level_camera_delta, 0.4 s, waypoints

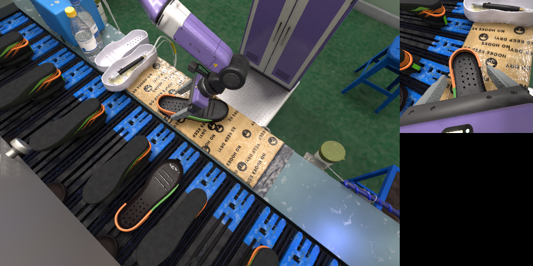R -53 643 413, -63 77 8, 13 0 99, 100. Camera 684, 4 91 42, 100 -4 0

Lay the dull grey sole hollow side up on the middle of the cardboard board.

R508422501
